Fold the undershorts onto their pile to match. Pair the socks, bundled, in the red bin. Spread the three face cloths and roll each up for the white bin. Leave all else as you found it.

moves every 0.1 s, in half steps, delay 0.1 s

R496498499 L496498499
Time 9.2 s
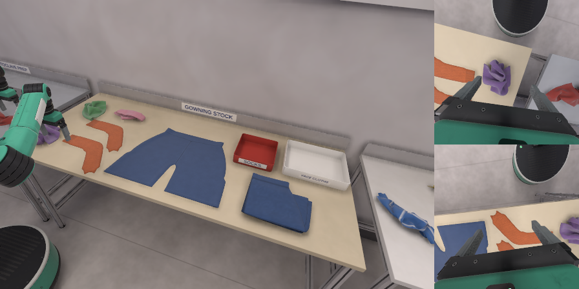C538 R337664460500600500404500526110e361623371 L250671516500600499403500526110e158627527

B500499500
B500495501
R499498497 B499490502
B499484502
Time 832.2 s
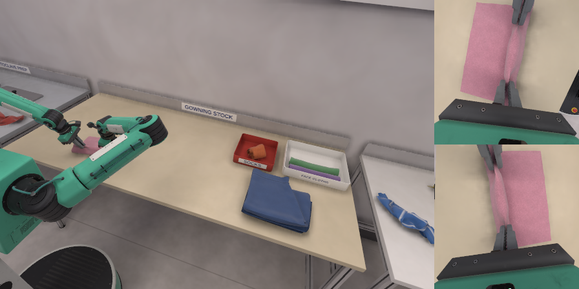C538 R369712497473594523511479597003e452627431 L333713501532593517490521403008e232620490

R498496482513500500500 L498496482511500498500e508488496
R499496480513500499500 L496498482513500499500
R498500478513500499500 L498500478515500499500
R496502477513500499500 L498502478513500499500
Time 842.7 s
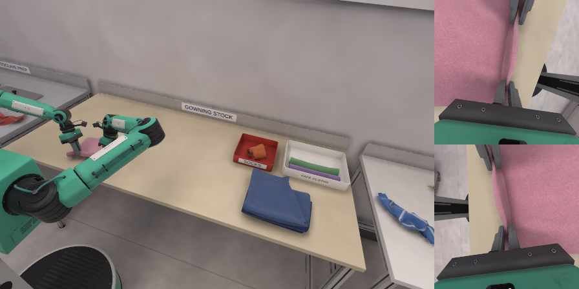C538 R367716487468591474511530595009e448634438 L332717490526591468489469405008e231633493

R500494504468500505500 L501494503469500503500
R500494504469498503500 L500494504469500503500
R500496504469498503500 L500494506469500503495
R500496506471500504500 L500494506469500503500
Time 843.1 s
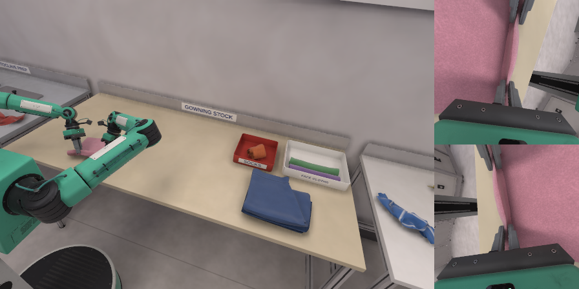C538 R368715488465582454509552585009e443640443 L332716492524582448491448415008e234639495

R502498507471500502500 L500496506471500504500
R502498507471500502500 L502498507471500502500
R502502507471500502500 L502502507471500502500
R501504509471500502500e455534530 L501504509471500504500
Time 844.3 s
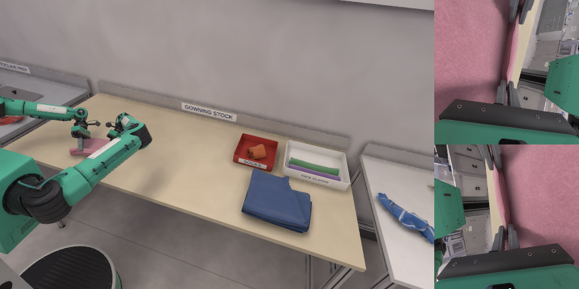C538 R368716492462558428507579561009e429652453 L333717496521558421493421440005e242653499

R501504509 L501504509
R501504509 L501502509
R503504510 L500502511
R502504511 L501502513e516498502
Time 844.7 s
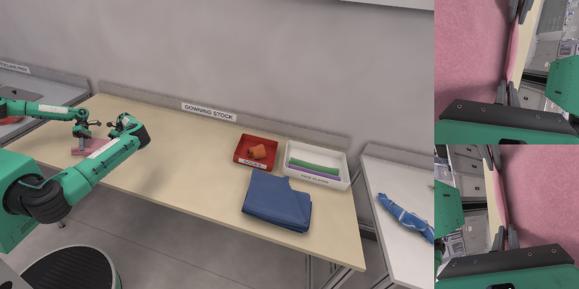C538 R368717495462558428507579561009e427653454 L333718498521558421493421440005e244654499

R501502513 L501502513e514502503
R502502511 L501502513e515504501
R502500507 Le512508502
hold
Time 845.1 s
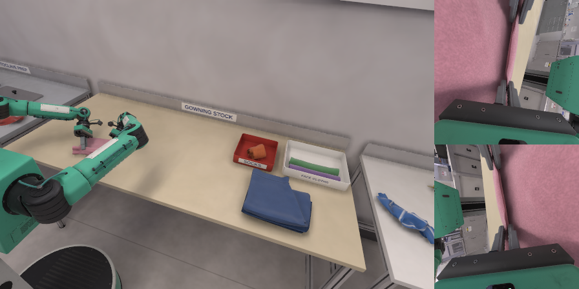C538 R369718498462558428507579561009e425655455 L333719501521558421493421440005e246654499

hold
hold
R500496496 L500496496
R500494494 L500494494
R501494492 L500494494
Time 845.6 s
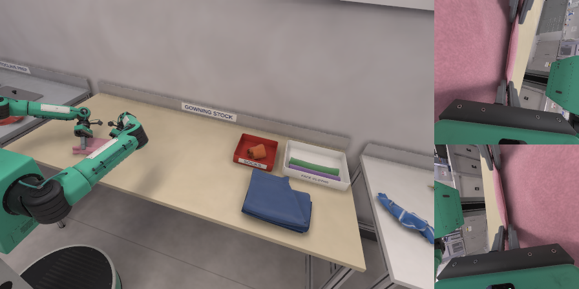C538 R369718498462558428507579561009e424655455 L333719501521558421493421440005e246654499

R500496489 L499494491
R500496489 L500496489
R500496489 L498496489
R500498487 L498498489
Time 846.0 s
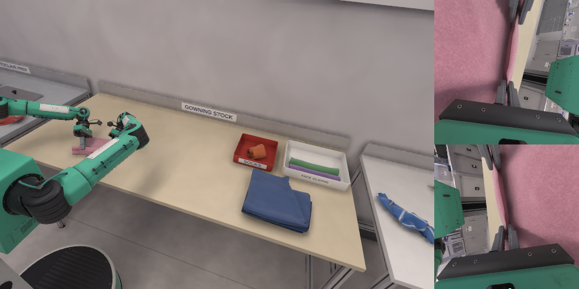C538 R368717496462558428507579561009e426654455 L333718500521558421493421440005e245653499

R499498487 L499498487
R499498485 L499498485
R499498485 L497498484
R500498489
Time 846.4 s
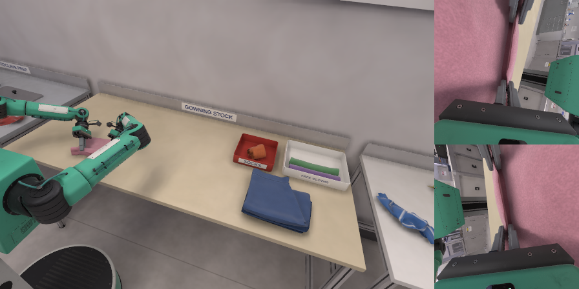C538 R368717494462558428507579561009e428654454 L333718497521558421493421440005e244653499

L500498496
hold
hold
hold
R501494496 L500494496
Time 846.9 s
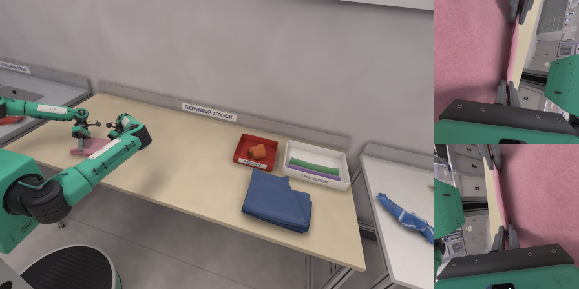C538 R368717493462558428507579561009e429653453 L333718496521558421493421440005e243653499

R500490496 L500488496
R500488496 L500488496
R500490496 L500490496
R500494494 L500494494
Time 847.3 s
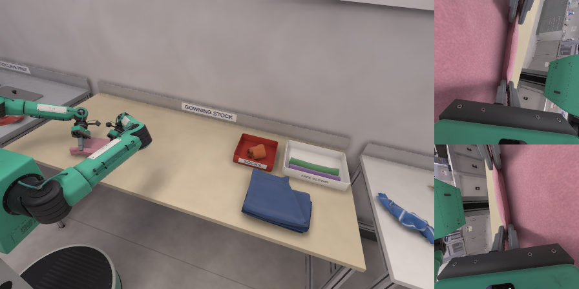C538 R368716492462558428507579561009e429653453 L332716496521558421493421440005e242652499

R500498489 L500496489
R499498485 L497498484
R499498480 L496498482
R498498476e508496496 L498500478
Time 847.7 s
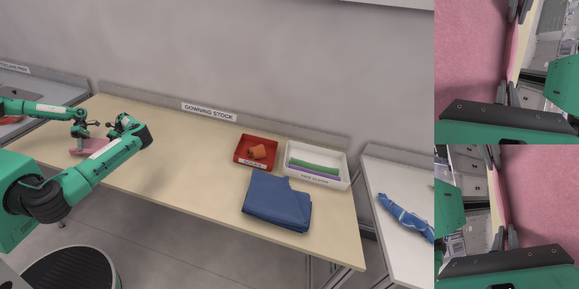C538 R368715491462558428507579561009e431652452 L332716494521558421493421440005e241652499

R498500476e508494495 L498500478
R499498485 L497498484
R500498494
hold
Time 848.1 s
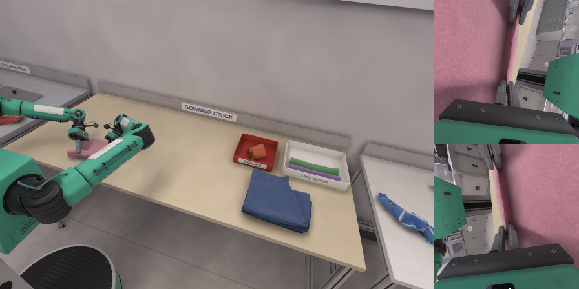C538 R367715487462558428507579561009e433650451 L332716490521558421493421440005e240652498

hold
R500500494514500497500 L500500494515500499500
R499502491529500496500 L501502492531500497500e485466494
R500498489537500497500 L500500489538500495500e479460492
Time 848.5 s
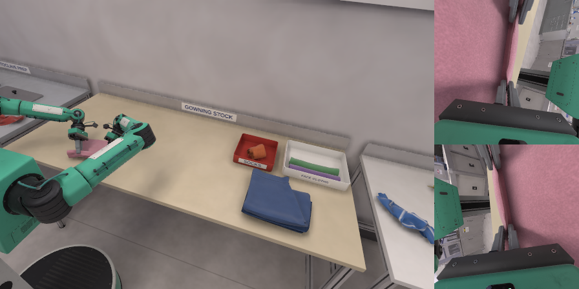C538 R367716486463563432508575566009e434649450 L332716490521563426492425434005e239651498

R500500489539500498500 L499502491538498495500e480458490
R501502492538500495500 L499504491537498497500e485458490
R501506492538500495500 L499504491537500497500e485462490
R499504491540500496500 L499502491540500496500
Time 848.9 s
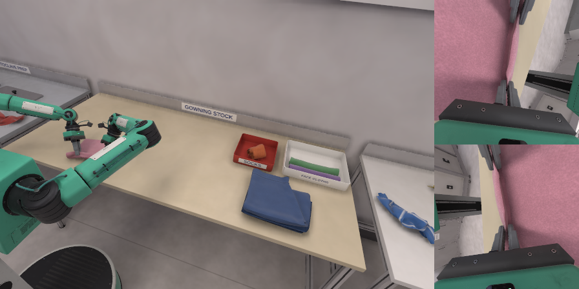C538 R367716485465581453510553584008e442642444 L332717488524580446491446416005e234641496

R498504489540500496500 L499506491540500496500
R498504489540500496500 L500506489540500496500
R500506489540500496500 L500508489542500496500
R501506492540500496500e516468474 L499506491542500496500
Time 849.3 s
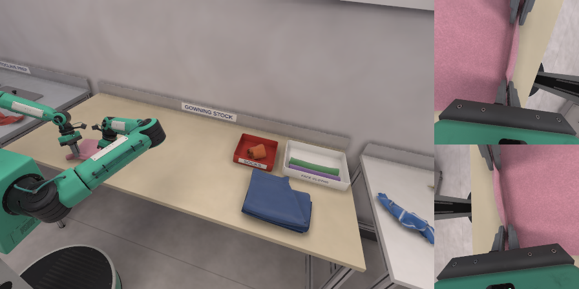C538 R367718483468592478511526596008e448635437 L332719486527592471489473404005e231633493

R500506494537502497505 L499506491540500496510
R498504493529502498500 L498504493529500496509
R499502491518500498513 L500502494518500498515
R500502496511500498500 L500502496513500499500
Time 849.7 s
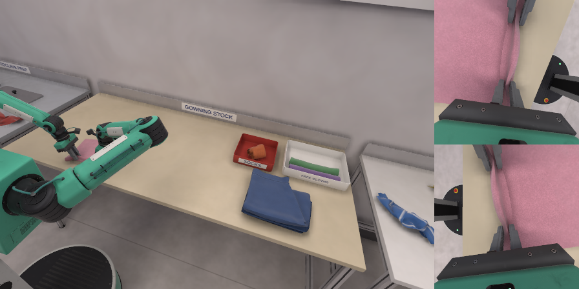C538 R367719481470596501511502599024e452629432 L331720485529595494489497401014e233624491

R500502496511500500514 L500502496511500498525
R500500496511500500500 L500500496511500498500
R500498496509500499506 L499498497511498500507
R498496499 L500496500
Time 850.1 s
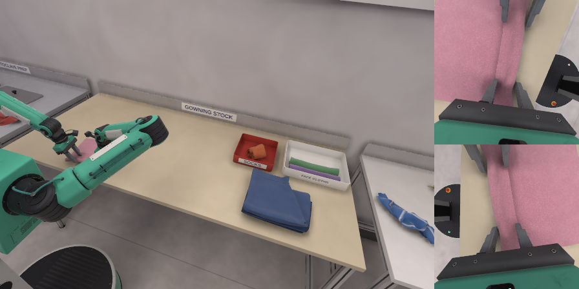C538 R367720481471595509511494599046e453626430 L331720484530595503489507401047e235621491

R499492502500500500507 L499492502500500500506
R500484504498500499500 L499486504496500500500
R502478507496500500507 L500480506496500500507
R500474511 L501474509496500500500
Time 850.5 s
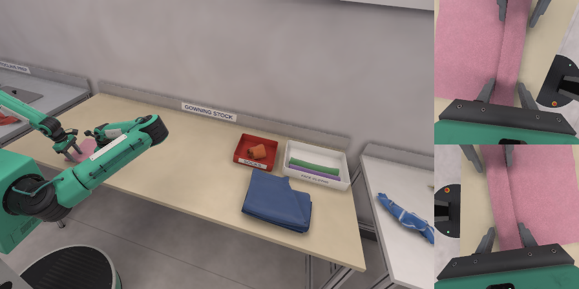C538 R367718482471595509511494599060e453626430 L331719485530595502490505401060e234620490

R500474511496500500500 L502472511
R500480506498500499500 L502480507
L499492502
hold
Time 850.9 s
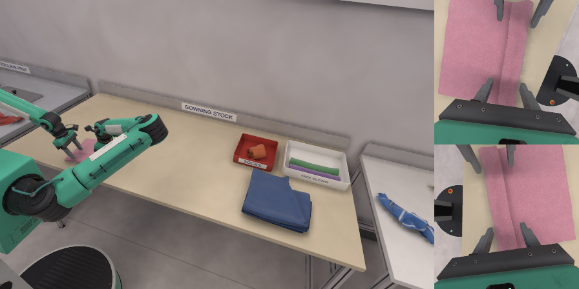C538 R367713484471596507511496599060e452625429 L332714487530595501489504401060e232619489

R501500498
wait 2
R498506493487500501472 L499506491484500503472
R498512489475500504500e488522521 L499512487473500503500
R498516493480500501500 L499516491480502501500
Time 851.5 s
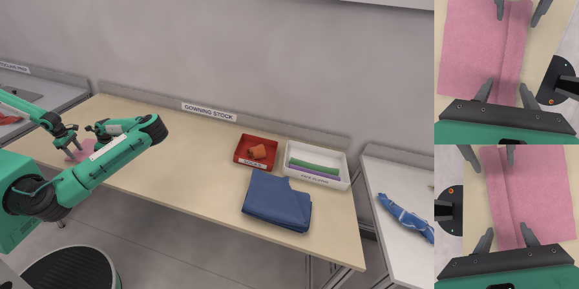C538 R367714483471596503511500599057e452626430 L332715487529596497490500401054e232621490

R500516496 L500516496
R500514496 L500514496500500500500
R501512498502500501500 L500512496
R500510500 L501510498502500501500
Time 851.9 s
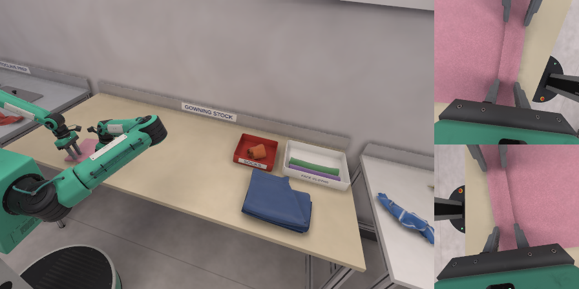C538 R367718482470595495511509599032e451628432 L331718486529595488489491401032e232625491

R500508500502500501495 L500508500502500501496
R500504500500500500500 L500504500
R500500500498500499495 L500500500498500499494
R499498502496500500500 L499498502496500500500
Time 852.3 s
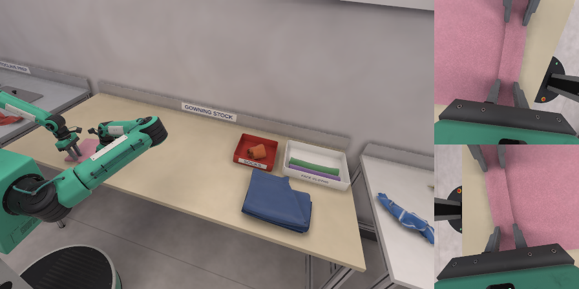C538 R367720483470595495511508599027e451630433 L332720486528595489489492401028e233626492

R500498504496500500497 L499498504496500500496
R500498504491500501500 L500498504491500501500
R501498503487500501496 L500498504487500501496
R500498504485500501500 L500498504485500501500
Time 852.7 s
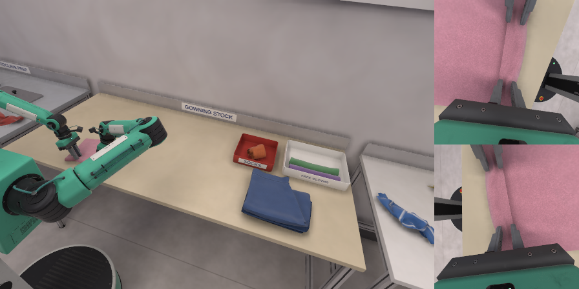C538 R367720484469595491511513599019e450631434 L332720487528595485489487401019e232628492

R500496504487500501500 L501498503485500501500
R500496500491500501500
R499498497 L501498498497500501500
hold
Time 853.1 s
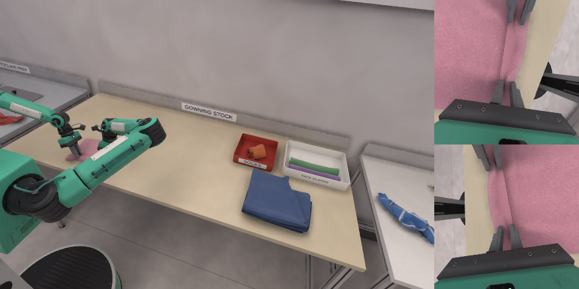C538 R367719485468593482511522597015e449633436 L332720488527593476489478403015e232631493

hold
R501500498509500499497 L498500499507500498497
R500500500515500499496 L498502499516500497500
R501500498520500499500 L501502498520500497500
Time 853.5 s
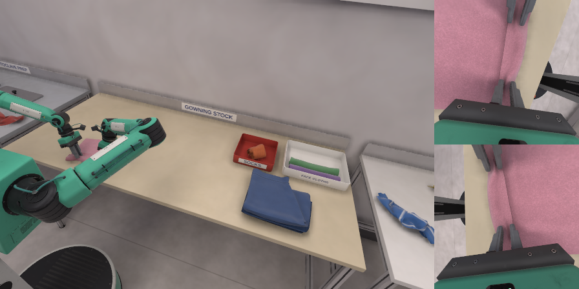C538 R367719485469594484511520597012e449633436 L332720488527593477489479403012e232631493

R500500500520500499497 L502500501520500499497e512474496
R500500500513500499500 L501500503513500499500
R501500503507500498497e495494502 L499500502506500500497
Re494494504 L499502502
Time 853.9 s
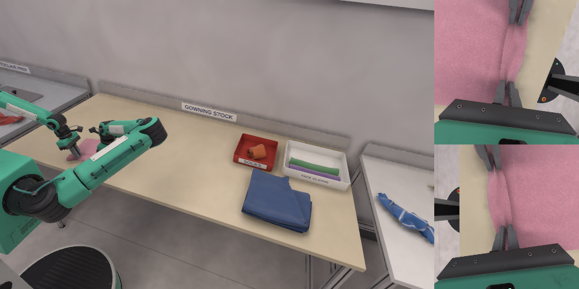C538 R367720485470595496511508599007e451631433 L332720488529595489489492401009e233626492

R499500502503500499500 L499502502504500500500
R499500502 L499500502
R499498502502500501500 L499500502
R500498500502500501490 L499502502502500501500
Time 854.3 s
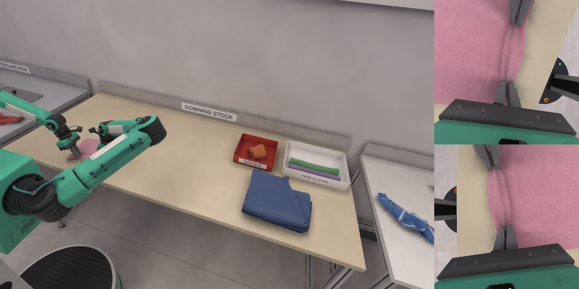C538 R367720486470595498511506599003e450630434 L332720489529595491489494401006e233625492

hold
L501500498
hold
hold
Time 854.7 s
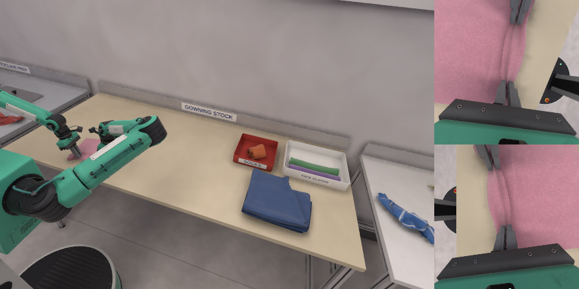C538 R367720486470595498511505599003e450630433 L332720489529595492489495401006e233625492

R501494498487500501500 L499496497487500501500
R500490496473500503500 L500490496473500503500
R500488496467500503500 L500490496467500503500
R498488493467500503500 L498488493467500503490
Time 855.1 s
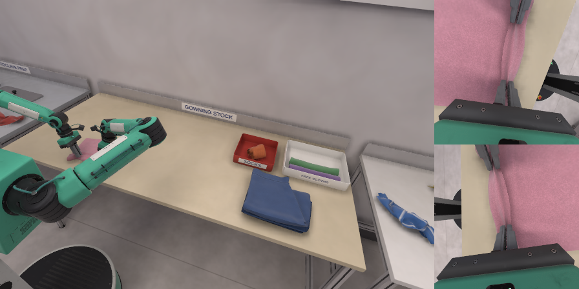C538 R367719486469594487511518598003e450632435 L332719489527594480489483402006e232628492

R497490490466500505500 L499488491467500503500
R498492493468500505500 L501490492467500503500
R500494494469498503500 L500492494467500503500
R500494494467498503500 L500494494467500503500
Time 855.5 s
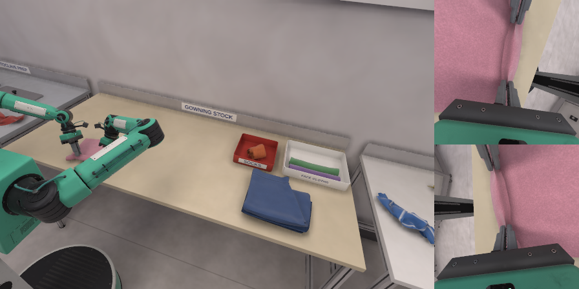C538 R367717485466587465510540591003e447636439 L332718488526587459490460409005e232635494

R498494493467500503500e474522524 L498494493469502503500
R498494493469500503500 L499494491469502503500
R499496491466500505500 L499494491464500504500e522530510
R499498491462500505500 L499496491460500504500e524538511
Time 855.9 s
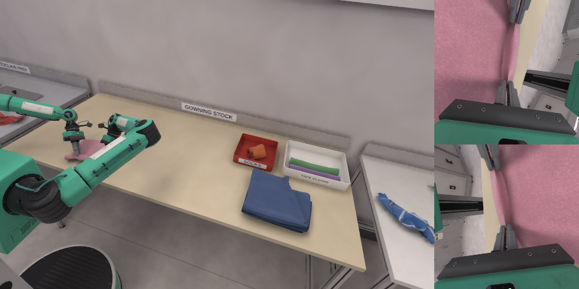C538 R367716484464576446509561579003e442641444 L332717487523576439491439421004e234642496

R501500492458500504500 L499500491460500504500
R499502491461500502500 L499502491462500505500
R498502493476500502500 L498502495475500504500
hold
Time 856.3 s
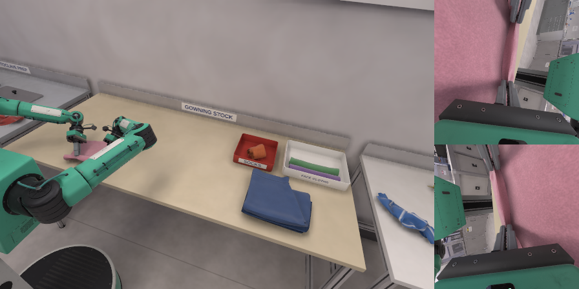C538 R367716482462556426507581558003e435650450 L331717486521556420494419442004e238652498

hold
hold
L501498498
hold
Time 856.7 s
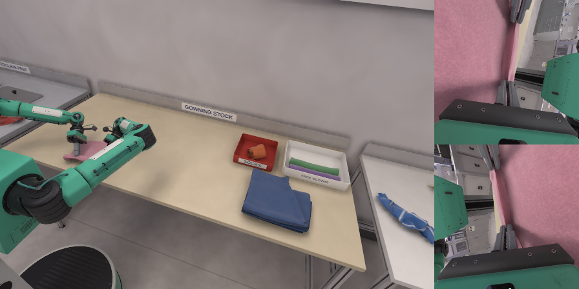C538 R367716482462556426507581558003e435651450 L331717485521556420494419442004e238652498

R501498498509500499500 L501498498509500499500
R500498500525500496500 L502498501525500496500
R500498504537500497500 L501500503536500496500
R502498507540500496500e525460479 L500500504540500496500e490456492
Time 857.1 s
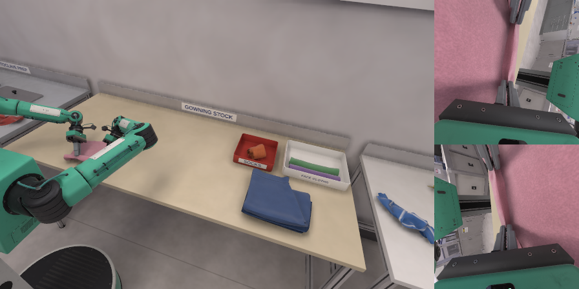C538 R367716483463564433508574567003e437648448 L332717486522564426492426433004e237650498

R502500507540500496500 L502502507542500496500
R502502507542500496500 L501502509542500496500
R502504507542500496500 L500504506542500496500
R500504506542500496500 L500506504542500496500
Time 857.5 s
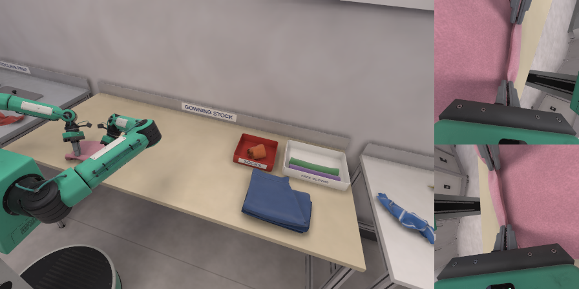C538 R367717484465582455509551586003e443640443 L332718488524582448491449415004e234640496

R500506504540500496500 L500506504541500494500
R501508503540502496500e520470475 L501508503541498494500
R500508500542502496500 L501508503542498496500
R500504500543500494500 L500508500542500496500
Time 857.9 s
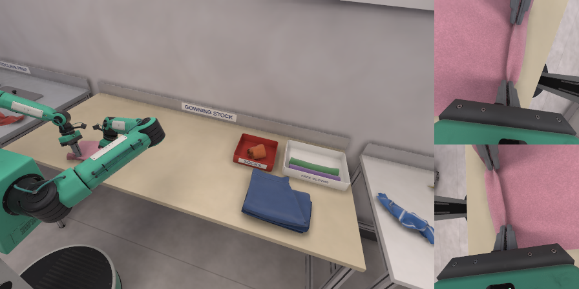C538 R367719486468593481511523597003e448634437 L332719489528593475490477403004e232632493

R501502496531500497512 L500504496531500497511e512460492
R499500491 L497502490
R499500487503500499515 L499502487502500501516
R497498486498500499500 L497502484
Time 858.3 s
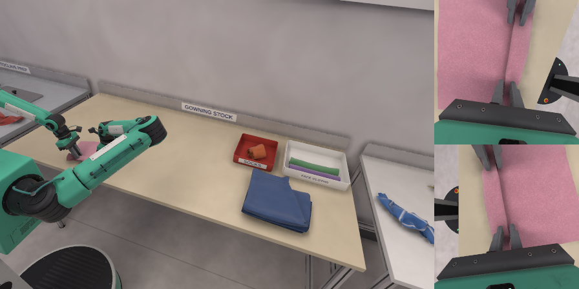C538 R367719485470595498511506599025e451629433 L332720488529595491489494401025e233624491

R499494487498500499500 L496496488499500502500
R503488491499500497500 L494492493499500504500
R507484494500500496500 L494488498500500504500
R506482496 L494484500500500504500
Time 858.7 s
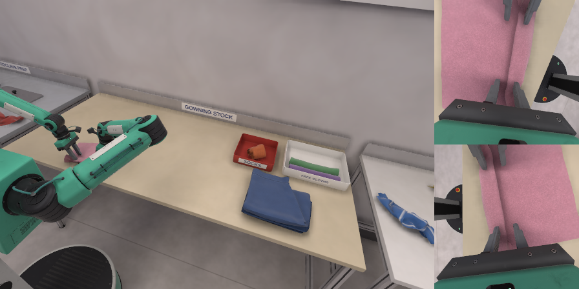C538 R368718483471596497511506599030e451628432 L331719486528596491489494401030e233623491

R510484497501500492509 L489484502502500507509
R518486498503498486500 L482486504506500513500
R524488498503498480512 L475488505508502518512
R530492498504500478500e480466503 L470490506508502520500
